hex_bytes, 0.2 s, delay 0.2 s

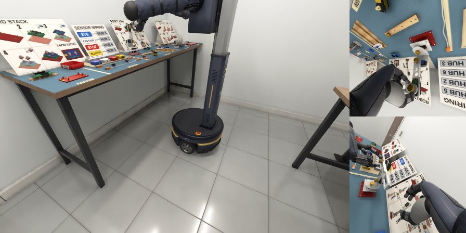R -318 34 1658, -23 97 -12, -86 -26 -44, 33, tips 15 23 124, 24 71 125, 6 71 125, -10 40 66, -22 39 59. L -356 58 1438, -88 2 47, -32 -76 -57, 13, tips 15 -27 124, 15 -67 125, 7 -43 69, -10 -40 60, -22 -39 55. Base. Camera 1127, 1 55 83, 100 -2 0

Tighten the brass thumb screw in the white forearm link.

800800800800800800A828008008008008008008008008008008008008008008007EF7F97FF7FA7F63A1DA38008008007FA7F080180680480C8008098137FB80980D800800800
